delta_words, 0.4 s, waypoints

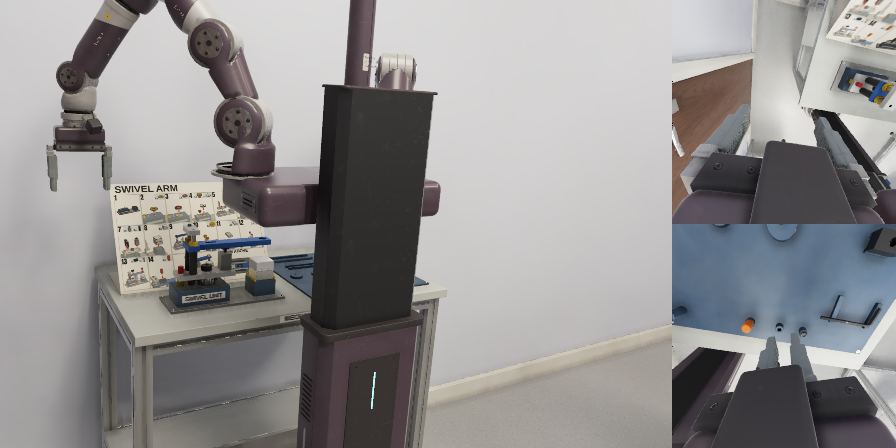R 148 475 1603, -1 100 -1, 62 1 79, 20. L -533 239 1229, 0 100 0, 86 0 51, 94. Base. Camera 551, 2 23 97, 100 -7 0

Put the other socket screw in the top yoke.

R right 35 down 27 away 15 tipaway 1 ccw 9 tipright 1 L right 1 tipaway 0 B500500500
